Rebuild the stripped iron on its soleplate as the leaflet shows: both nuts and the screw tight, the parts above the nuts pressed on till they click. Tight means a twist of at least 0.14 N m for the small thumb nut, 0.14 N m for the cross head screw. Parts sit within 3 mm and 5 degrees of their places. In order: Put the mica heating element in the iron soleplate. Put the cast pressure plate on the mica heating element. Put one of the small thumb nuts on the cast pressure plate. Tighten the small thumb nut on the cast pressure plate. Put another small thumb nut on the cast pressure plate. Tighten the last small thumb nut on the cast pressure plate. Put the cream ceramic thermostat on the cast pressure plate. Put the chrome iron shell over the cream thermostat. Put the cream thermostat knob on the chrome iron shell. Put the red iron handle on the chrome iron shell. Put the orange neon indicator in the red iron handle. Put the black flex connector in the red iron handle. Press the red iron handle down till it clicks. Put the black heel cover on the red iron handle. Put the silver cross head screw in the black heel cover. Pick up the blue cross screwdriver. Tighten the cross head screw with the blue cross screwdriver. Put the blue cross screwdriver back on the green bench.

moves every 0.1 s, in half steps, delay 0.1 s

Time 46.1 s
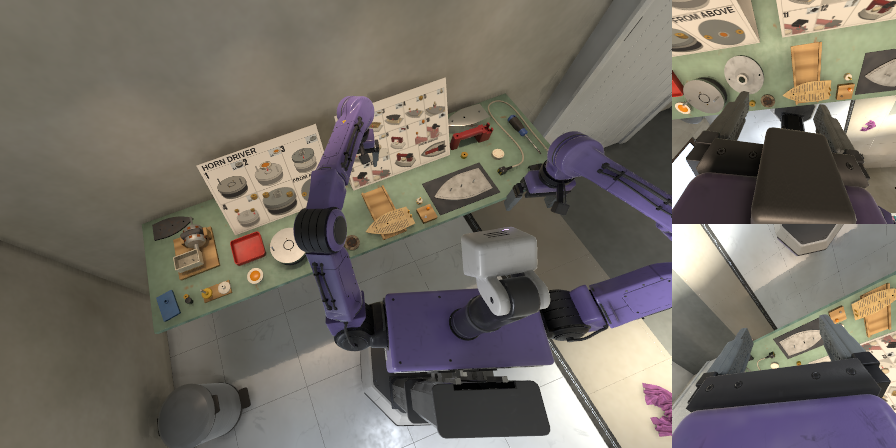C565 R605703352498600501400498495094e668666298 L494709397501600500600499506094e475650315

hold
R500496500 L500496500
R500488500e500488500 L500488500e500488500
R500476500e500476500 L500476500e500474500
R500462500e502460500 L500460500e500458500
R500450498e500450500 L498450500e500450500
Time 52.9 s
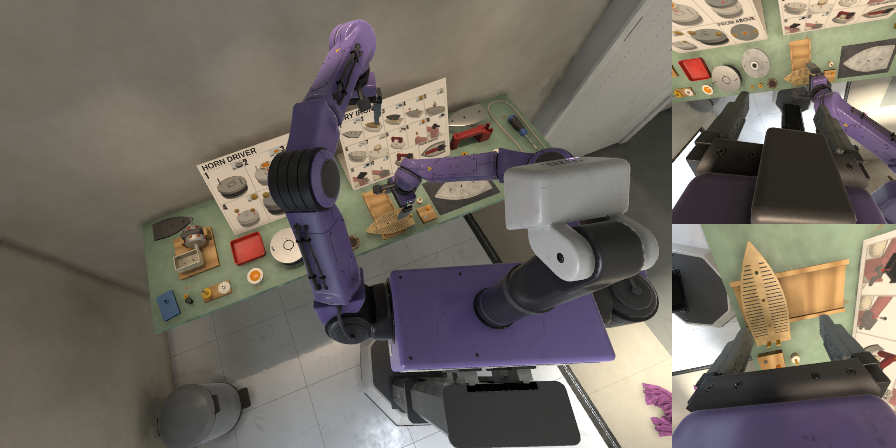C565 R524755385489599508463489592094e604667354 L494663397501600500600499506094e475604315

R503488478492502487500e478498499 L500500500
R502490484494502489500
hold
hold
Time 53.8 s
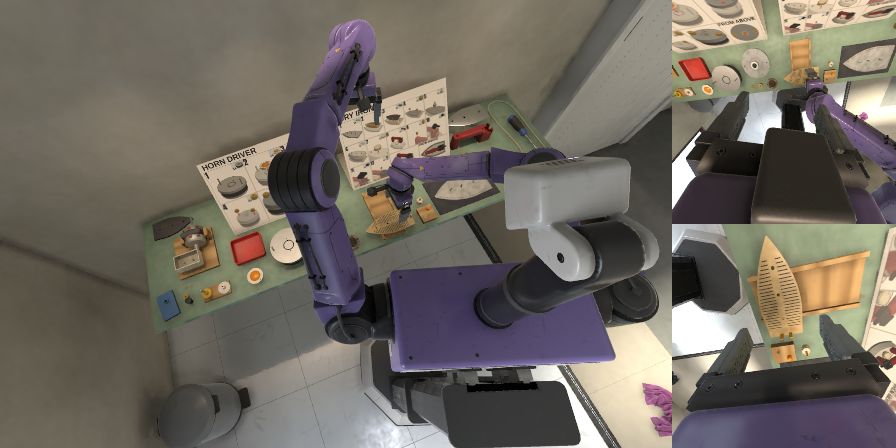C565 R525752381500600502464498593094e599666353 L494663397501600500600499506094e475604315

R502594490500500498500
R501588492
R501572492
R501550496
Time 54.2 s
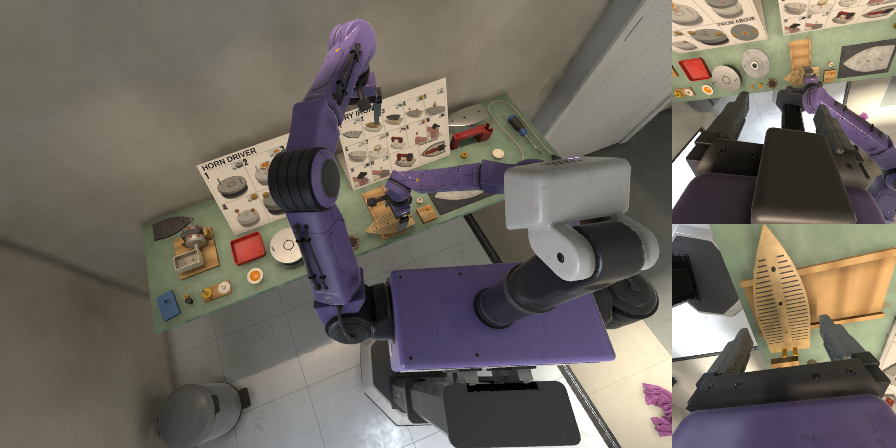C565 R525766379501600502464499593094e596675352 L494663397501600500600499506094e475604315

R501534496
hold
R500506500
hold
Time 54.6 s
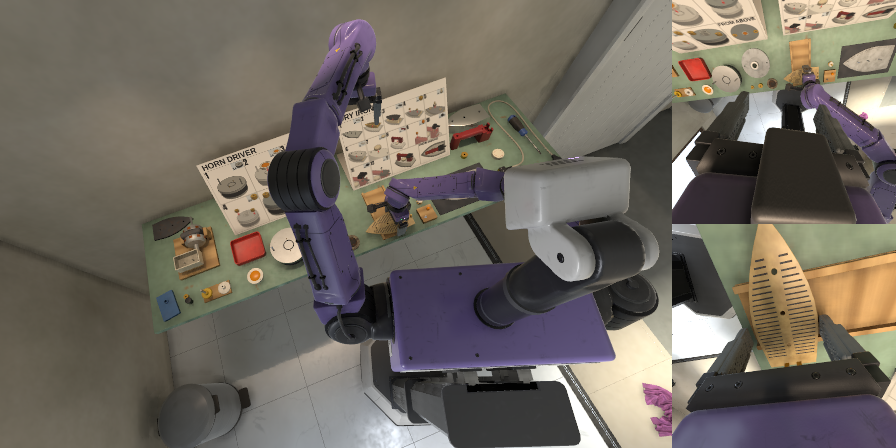C565 R525775379501600502464499593094e594680351 L494663397501600500600499506094e475604315

hold
hold
R500500500500500500460
R500500500500500500460
R500500500500500500460
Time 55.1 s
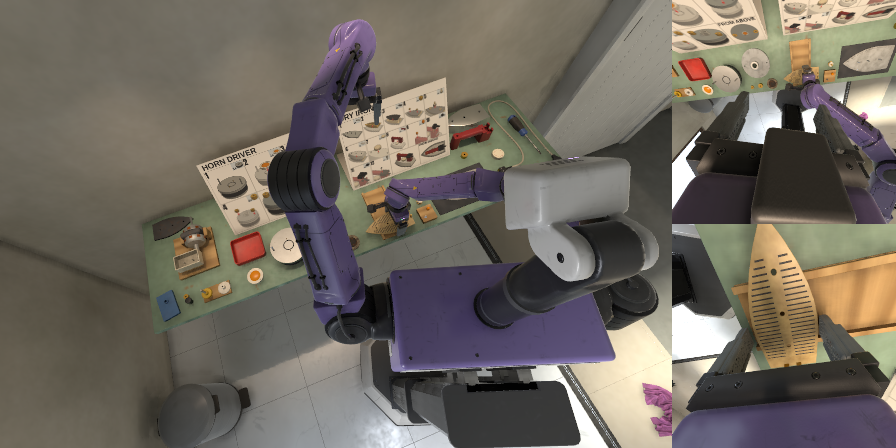C565 R525776379501600502464499593085e594680351 L494663397501600500600499506094e475604315

R500500500500500500490
R500500500500500500490
R500500500500500500490
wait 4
R500484500
R500468500
R500456500
R500456498
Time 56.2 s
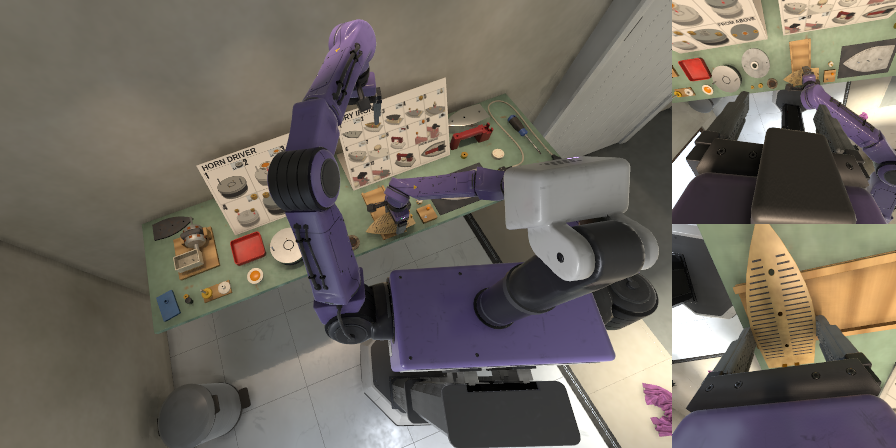C565 R525774379501600502464498593085e595678351 L494663397501600500600499506094e475604315

R500466500
R500478500
hold
R500496500
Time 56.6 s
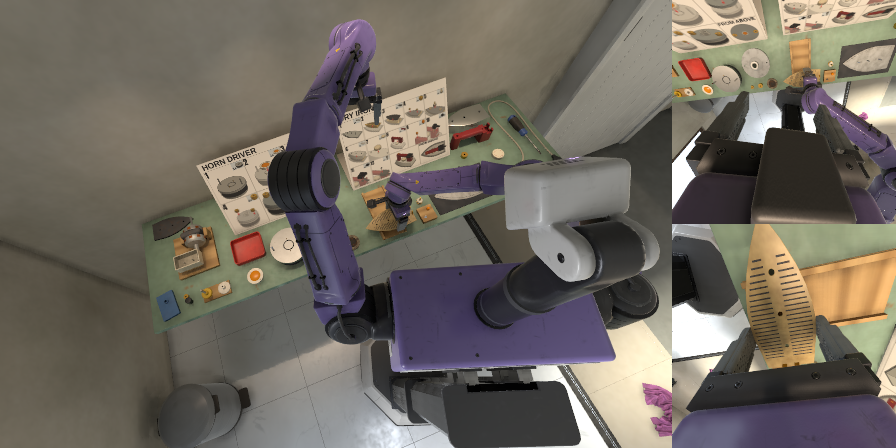C565 R525767379501600502464498593085e596674352 L494663397501600500600499506094e475604315

hold
hold
R525494510
R551490524
R584488543
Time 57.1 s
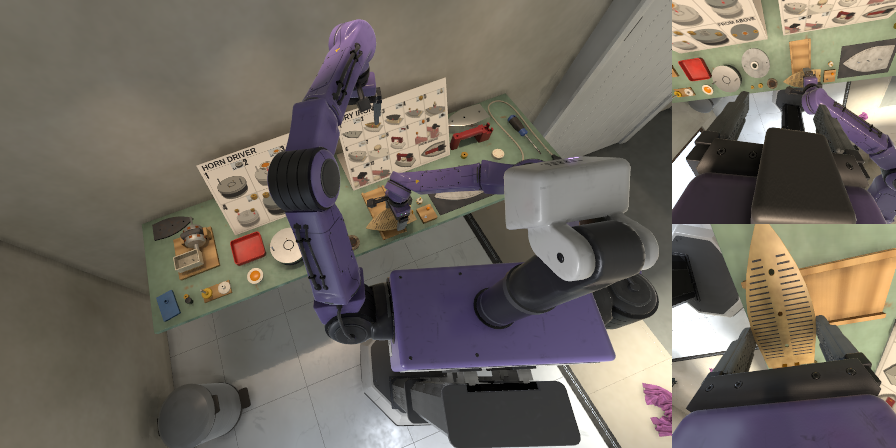C565 R525766379501600502464498593085e597674352 L494663397501600500600499506094e475604315

R605492553
R618494561
R620496561
R618494561
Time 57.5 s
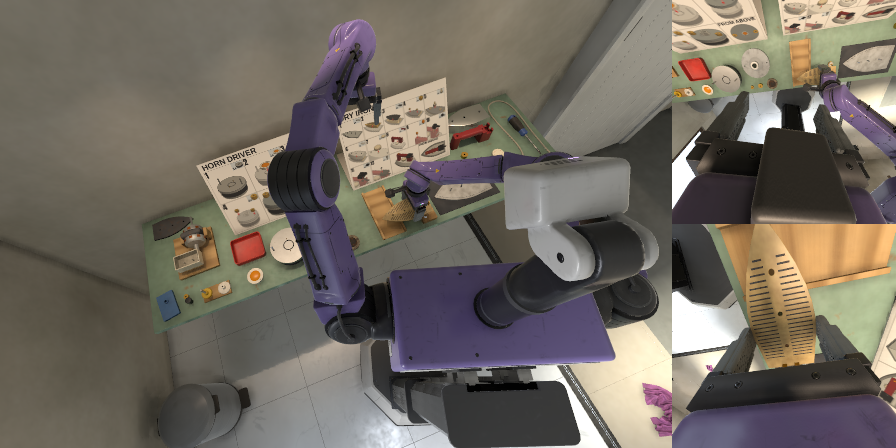C565 R542765388501600502464498593085e611671354 L494663397501600500600499506094e475604315

R618496561
R620496561
R622496561
R624494562
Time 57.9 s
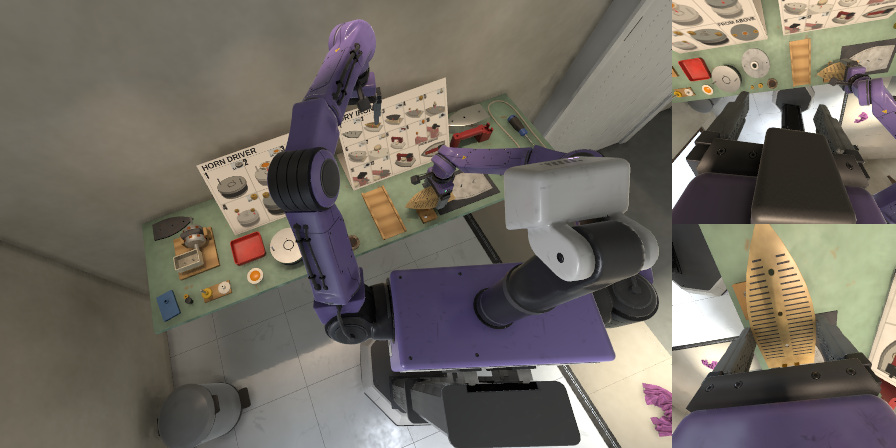C565 R563764399501600502464498593085e624669354 L494663397501600500600499506094e475604315

R622492561500498500500
R615494558
R603498552
R579510540500500498500
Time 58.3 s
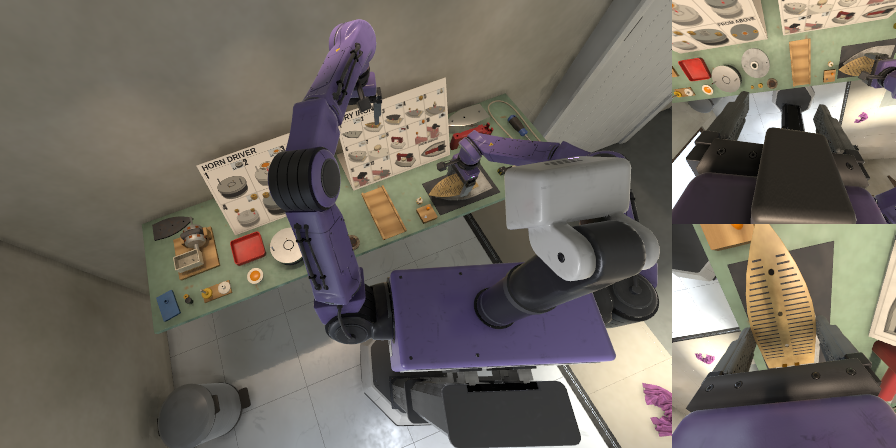C565 R585763410500600502463498593085e633669351 L494663397501600500600499506094e475604315

R555522527
R530530515
R513528506
R502518500
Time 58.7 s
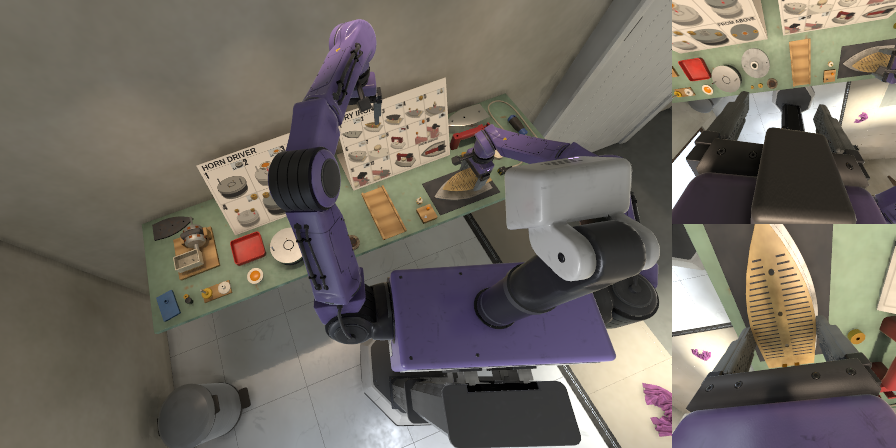C565 R596766416501600502463499593085e635672351 L494663397501600500600499506094e475604315

hold
hold
hold
hold
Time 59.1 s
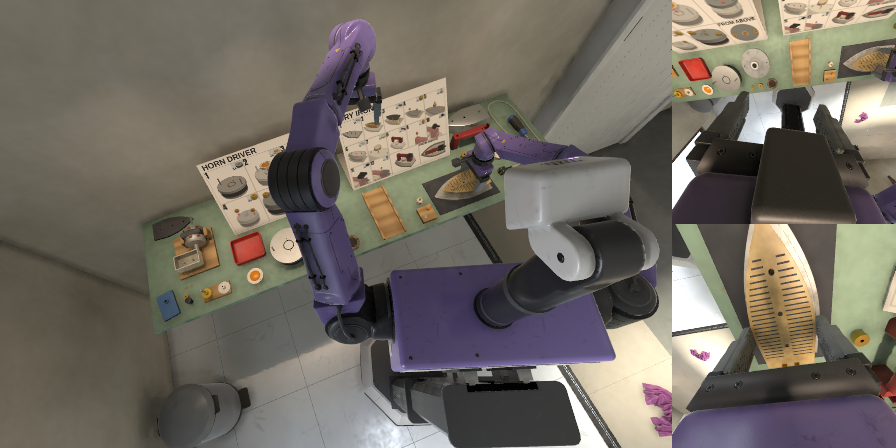C565 R597769416501600502463499593085e634673351 L494663397501600500600499506094e475604315

R496510501
R494520501
R494520499
R496512499
hold
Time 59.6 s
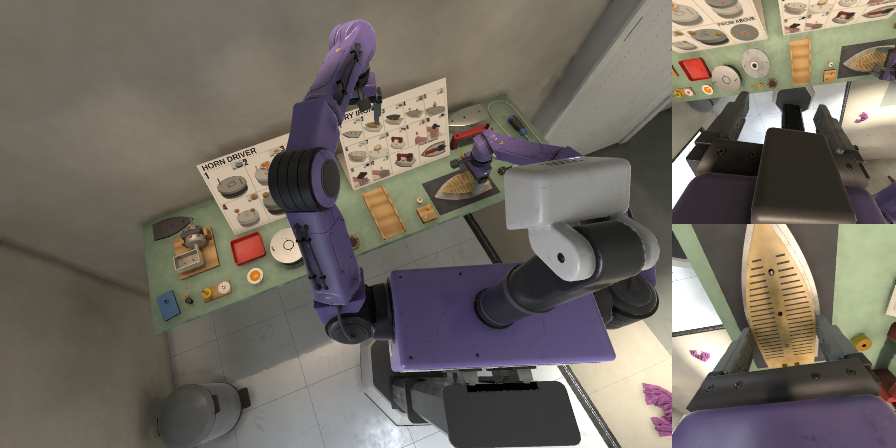C565 R596771416501600502463499593085e633675351 L494663397501600500600499506094e475604315

hold
hold
hold
R500508498
R500516498
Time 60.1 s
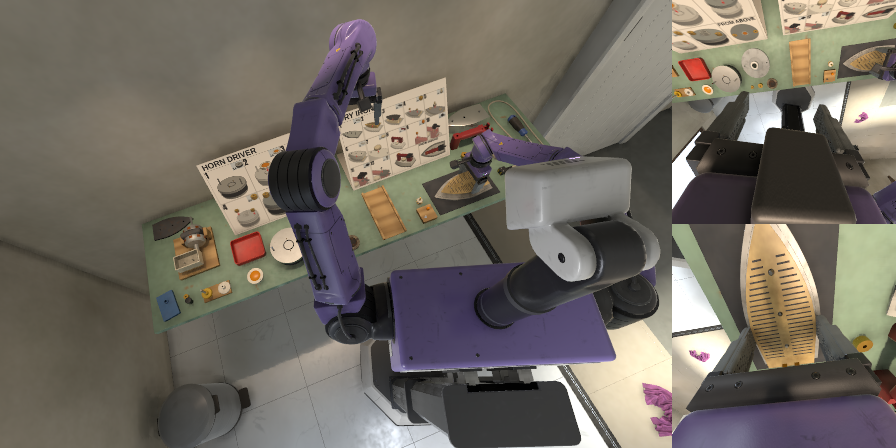C565 R596772416501600502463499593085e633675351 L495663397501600500600499506094e475604315

R502522498
R502520500
R502514500
R500506500
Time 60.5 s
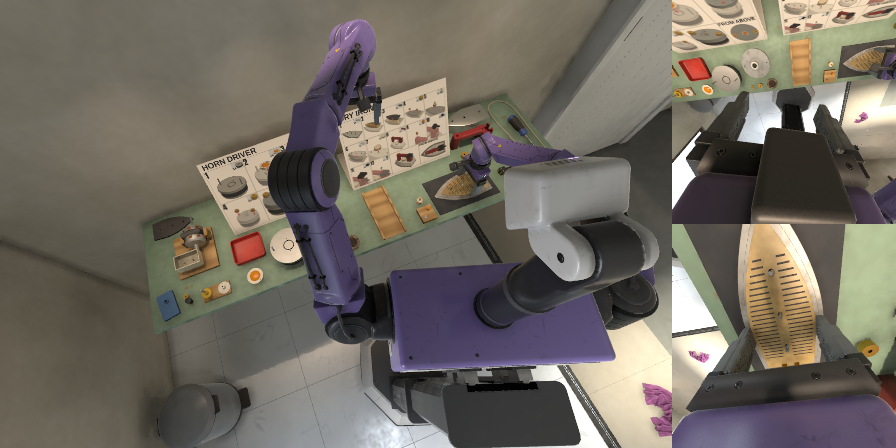C565 R596775416501600502463499593085e632677351 L494663397501600500600499506094e475604315

hold
hold
R500502500500500500514
hold
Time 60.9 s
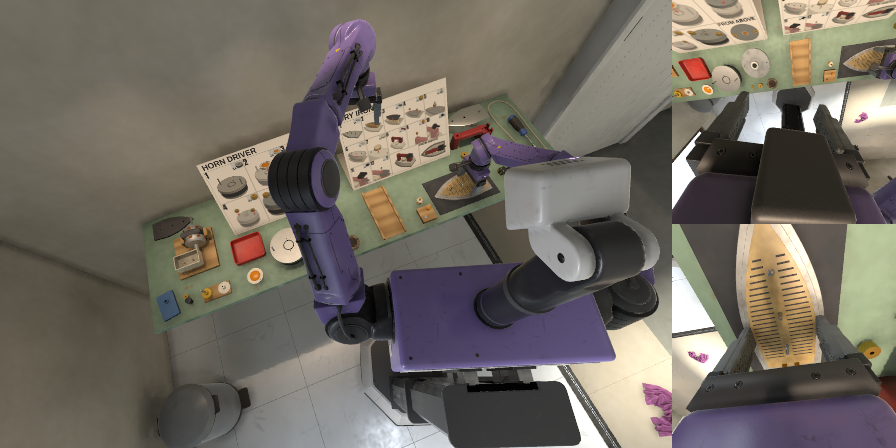C565 R596776416501600502463498593087e632678351 L494663397501600500600499506094e475604315

hold
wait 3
R500474498 L499524482500520500500
R501446492500502500500 L498552461500540500500
R503416470500506500500 L498584435500566500500
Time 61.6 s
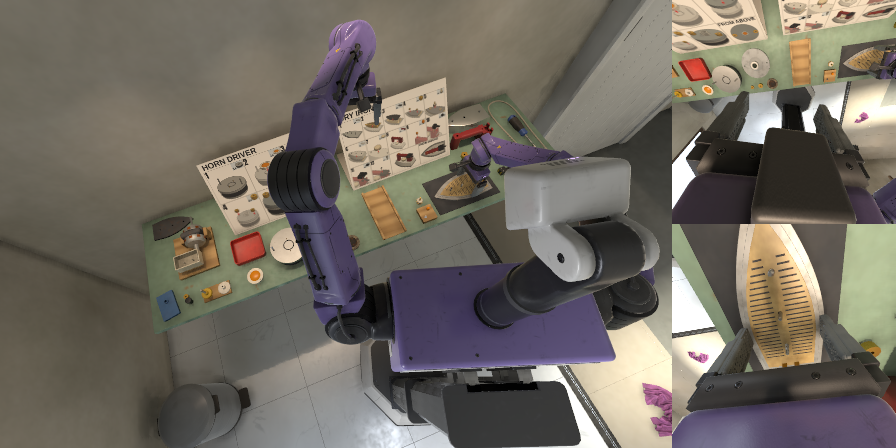C565 R596776416501600502463498593094e632677351 L494663397501600500600499505094e475604314

R501404441498510500500 L497602417500582500500
R503402415498512500500 L496612406500592500500e414516469
R505406402498514500500 L496616406500594500500e411528476
R506410396498514500500 L498616411500594500500
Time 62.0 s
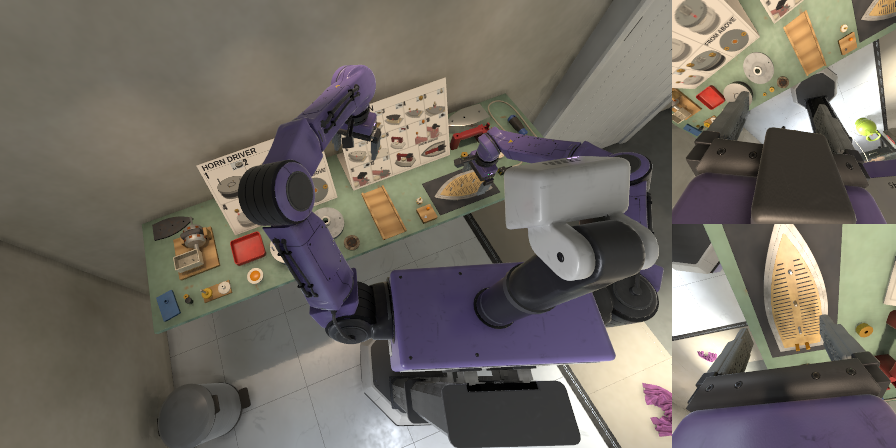C565 R596759408501600502468498595094e643665348 L494680383500600500591500458094e463604308

R506412396498514502500 L497618413498594500500
R506412394498514502500 L497616415498594500500
R506412394498514500500 L497610417500590500500e435552500
R504414395498514500500 L497596427500578500500
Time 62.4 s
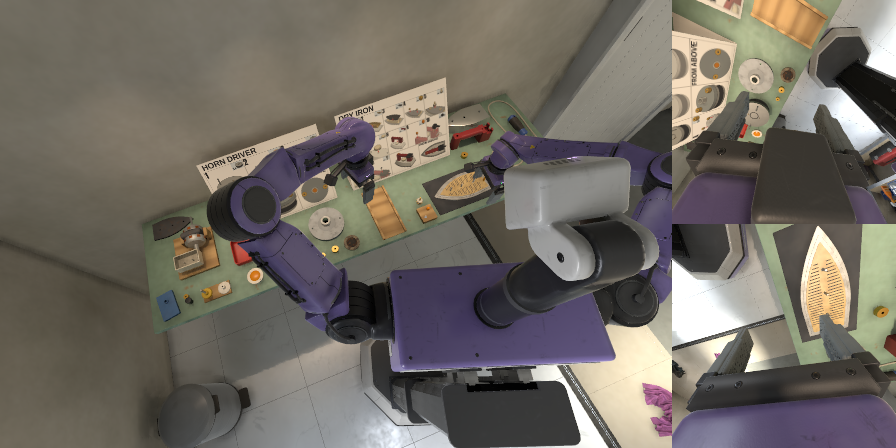C565 R598743390501600502476498597094e657654338 L494702367500600499553499415094e449611306

R503418401498512500500 L497580439500564500500
R503430415498510500500 L497556457500546500500
R502444432498508500500 L498536471500530500500
R503462452496506499500 L500518486500516500500
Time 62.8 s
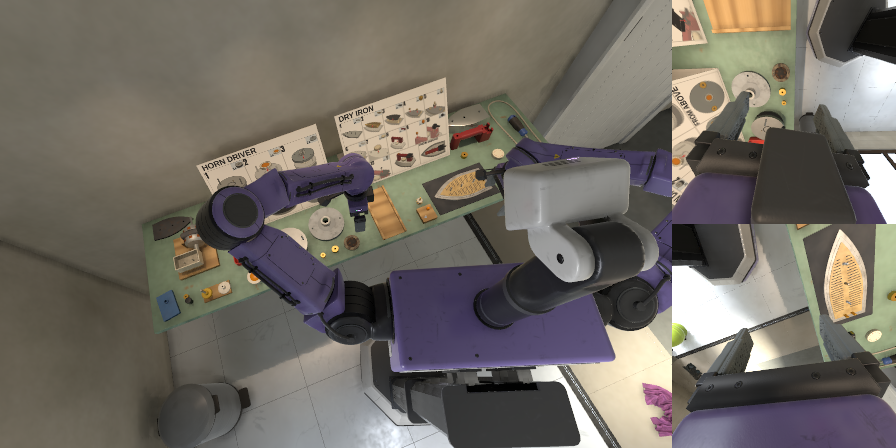C565 R599730374500600503483497598094e667648327 L493716356500600500515500401094e442619307

R501476470496506499500
R500490486
R501496494
hold
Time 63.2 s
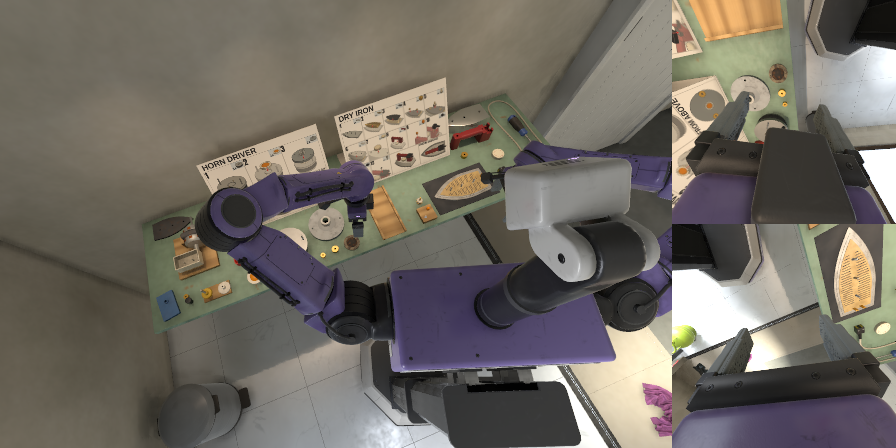C565 R599723366501600502487499599094e670646323 L493719354500600500505500400094e440620307

hold
R500500500
Re502506500
B500500503
B500500510
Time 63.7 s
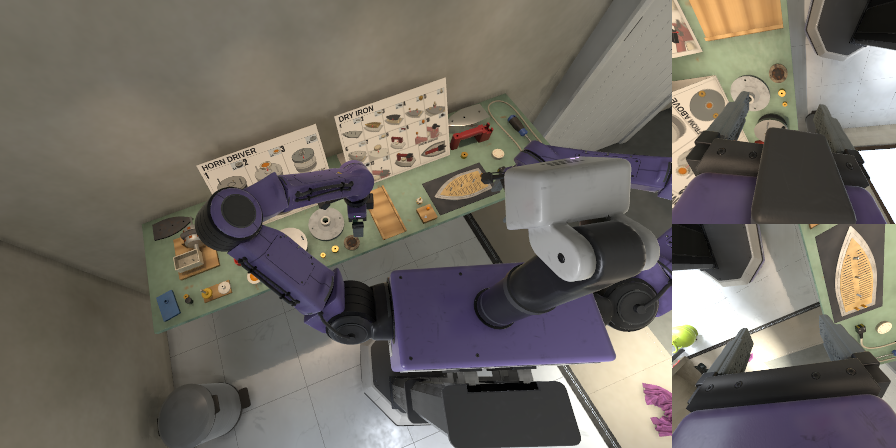C565 R599723366501600501487499599094e670647323 L493719354500600500505500400094e441620307

B500500518
B500500525
L496500499 B500500532
R498500500 B500500539
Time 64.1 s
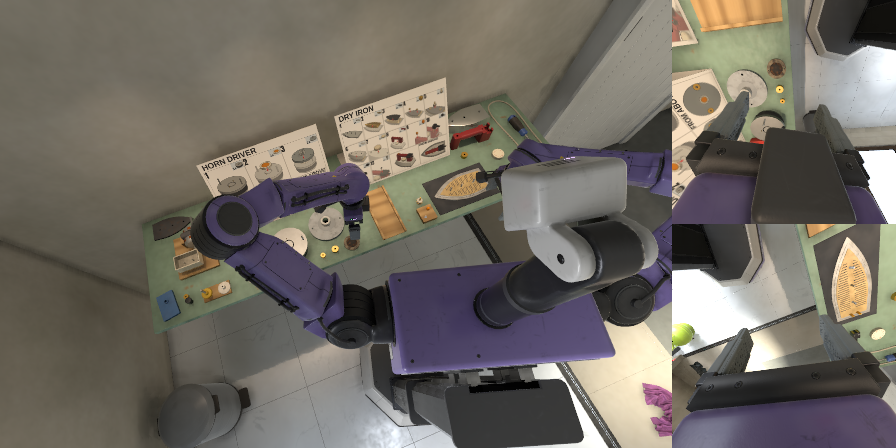C565 R595723368501600501483499598094e667647328 L490719351500600500510500400094e439620302

B500500546
R498500500 B500500552
B500500557
R498498500 B500500563
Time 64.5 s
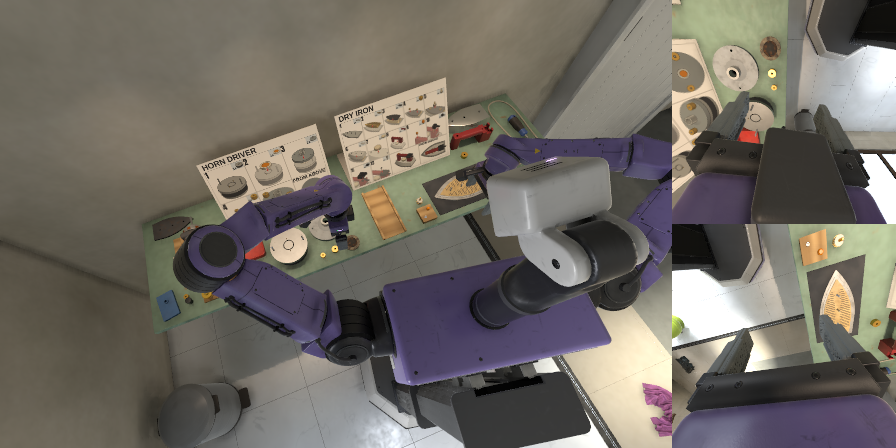C565 R581724372501600501470499595094e658647342 L478719343500600500522500402094e434620287

R498498500500498500500 L498500498 B500500568
B500500573
R498500500 B500500576
B500500580
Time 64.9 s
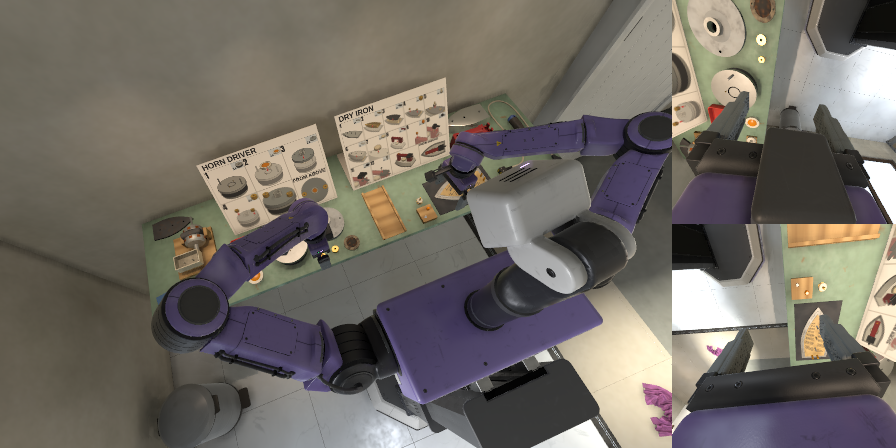C565 R559723376500600501452499588094e640647361 L464719327500600500540500408094e432620264

B500500583
B500500586
L500500498500498500500 B500500588
B500500589
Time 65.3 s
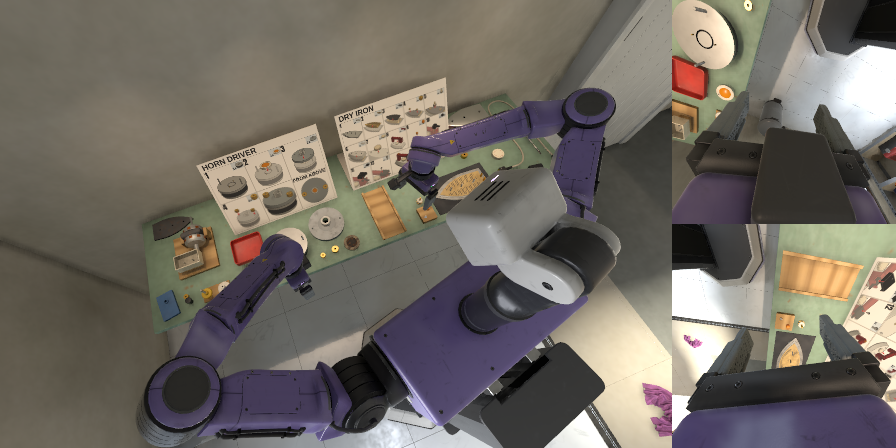C565 R535723375500600501435499576094e614647379 L453719308500600500558500419094e434620236

B500500589
B500500589
B500500589
B500500588
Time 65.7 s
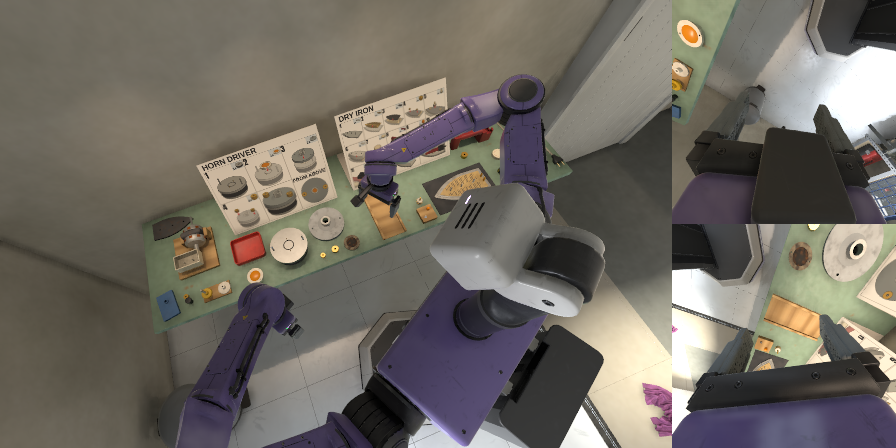C565 R507723367500600501418499557094e583647391 L444719281500600500577500437094e445620207

B500500586
B500500583
B500500580
B500500576
